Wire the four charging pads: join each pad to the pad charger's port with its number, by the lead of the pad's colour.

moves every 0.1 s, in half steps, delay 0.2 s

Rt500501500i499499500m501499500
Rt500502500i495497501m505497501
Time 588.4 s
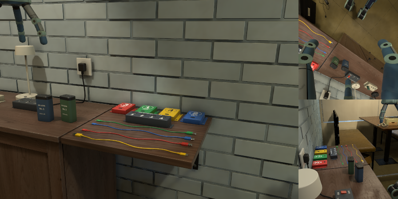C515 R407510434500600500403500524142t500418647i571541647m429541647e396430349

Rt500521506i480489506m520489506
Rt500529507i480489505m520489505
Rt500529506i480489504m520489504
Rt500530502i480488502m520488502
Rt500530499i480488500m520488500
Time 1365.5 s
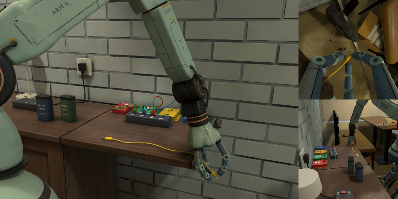C515 R546601414530595487523480405024t500480646i517510647m483510647e483468409

hold
Rt500504500i496498500m505497500
hold
Rt500504500i496498500
Rt500504500i496497500m505497499
Rt500504500i496497500m505497500
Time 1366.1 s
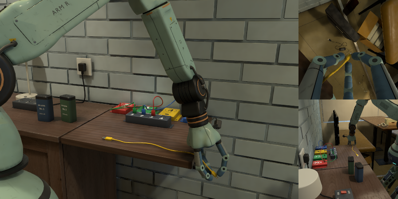C515 R546601414530595487523480405017t500483646i514508647m487508647e483468408

Rt500504500i496497500
Rt500504500i495497500m504497500
Rt500499500i499500500m505497500
Rt500501499i497498498m503498498
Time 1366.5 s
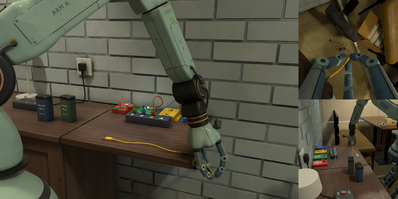C515 R546601414530595487523480405008t500487647i511506647m491505647e483468408

Rt500505498i493496496m506497496
Rt500508497i492495495m507496495
Rt500507497
Ri494495496
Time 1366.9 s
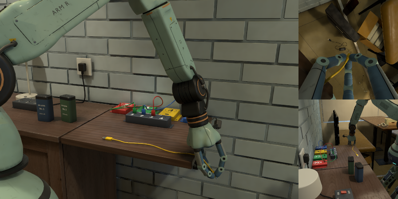C515 R546601414530595487523480405003t500488646i508505646m495503646e483468408

Rt500506497i495494497m503498498
hold
hold
hold
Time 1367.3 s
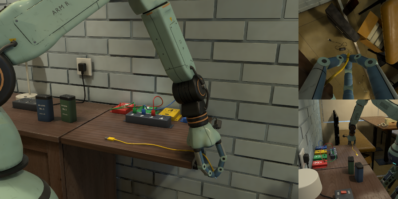C515 R546601414530595487523480405000t500489646i507505646m497502645e483468408

hold
hold
Ri496493497
hold
hold
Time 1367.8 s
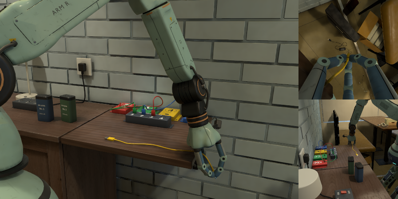C515 R546601414530595487523480405000t500489646i507505646m497502645e483468408

Rt500507497i495493496m502498499
hold
hold
hold
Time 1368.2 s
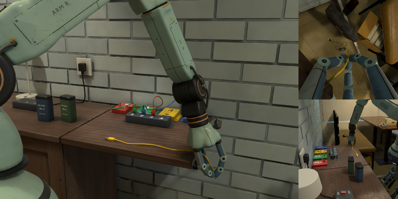C515 R546601414530595487523480405000t500489646i507505646m496502645e483468408

hold
R503486500500498503500
R504470501501496508500
R507456500502492511500
R512446504502490514500t500507496i496492496m501499499
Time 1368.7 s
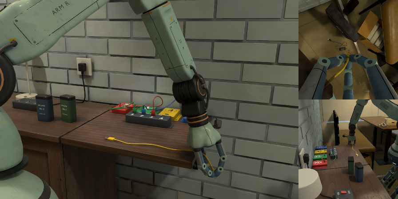C515 R546599414528595487525480405000t500489646i507505646m496502645e482466407

R513446507504488515500
R515448511504484515500
R518454516501478513500
R524456522499472512500
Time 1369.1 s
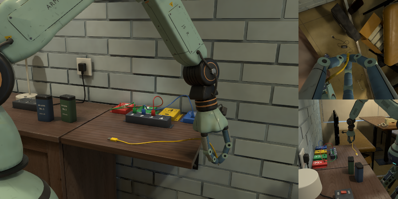C515 R548588415519598492535485407000t500489646i507504646m496502645e480462403

R528458530499468512500
R529462536499468512500
R530464544499468512500
R528470547499470512500
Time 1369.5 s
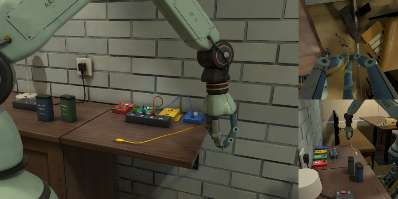C515 R553578421512599495555489417000t500489646i507504646m496502645e481463403

R525474548499468512500
R521476550499468509500t500506498i493496496m505497497
R518478553500468507500
R517482555501468506500
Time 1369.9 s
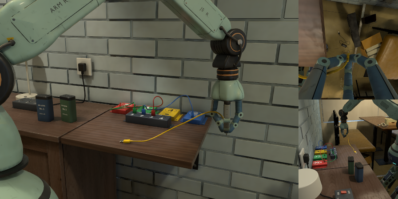C515 R559571431504600495574494433000t500489646i507504646m496502645e485469406

R518484557502466504500
R518484560500466503500
R517486559500468503500
R515490555502466504500
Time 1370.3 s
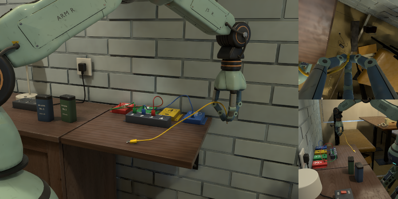C515 R562567443501600496589497454000t500490646i507505646m497502645e488477411

R510496547502466504500
R507498542500468503500
R495500541499468502500
R482502539498468503500
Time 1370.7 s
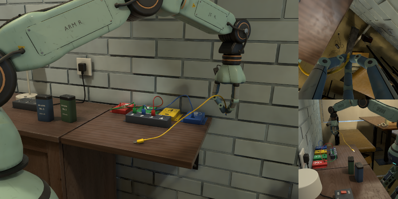C515 R565565455499600497598500478000t500490647i507506646m497502645e492488415

R466502537499466504500
R453500538500466503500
R447498538499468502500
R445500539499468502500
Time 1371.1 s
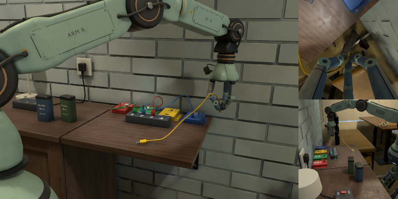C515 R560565464498600495600502504000t500490646i507506646m497502645e489488419

R445502539499466502500
R448500541499468502500
R449500542499472502500
R454502543499476502500
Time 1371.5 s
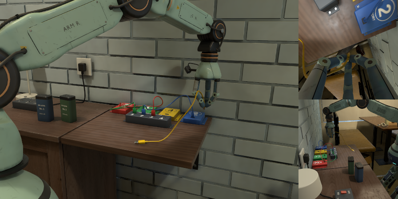C515 R548566472499600494596503529000t500490646i507506646m497502645e482483424

R457508543498478499500
R462512542500478497500
R461514543500478497500
R461518543498478499500
